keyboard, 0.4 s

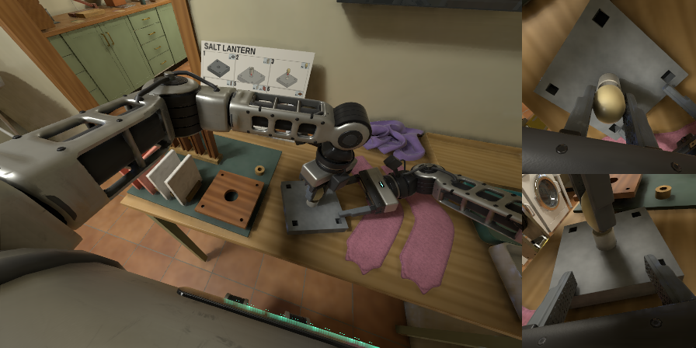R 215 425 245, -92 39 -5, -5 0 100, 80. L 144 388 241, 0 100 0, 88 0 47, 32. Base. Head 14 52. Camera 469, 0 79 62, 100 0 0

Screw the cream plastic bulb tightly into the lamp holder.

L> r1 e15 x2
